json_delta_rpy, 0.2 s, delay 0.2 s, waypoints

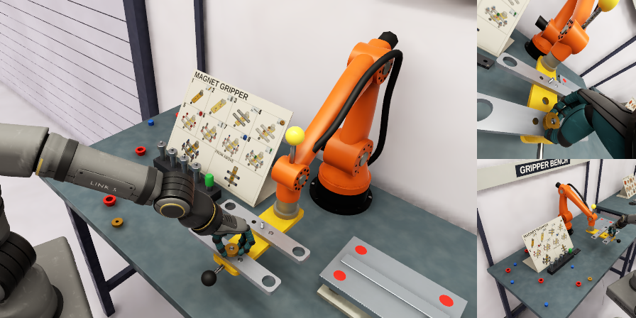R 467 -151 165, -1 0 -100, 97 -25 -1, 20, tips 9 23 104, 19 56 105, 3 55 105. Base. Camera 204 -597 782, 42 68 -60, 86 -52 1

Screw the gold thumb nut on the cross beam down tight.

{"arm": {"position": {"x": 0.8, "y": 0.5, "z": 0.2}, "rotation": {"roll": -0.3, "pitch": -0.5, "yaw": -25.1}, "grip": 0.03, "thumb": {"thumb_x": 14.2, "thumb_y": 22.0, "thumb_z": -8.0}, "index": {"index_x": -1.9, "index_y": -12.3, "index_z": -3.9}, "middle": {"middle_x": 0.3, "middle_y": -6.1, "middle_z": -2.2}}, "base": {"forward": -0.2, "left": 0.0, "turn_left": 0.0}}
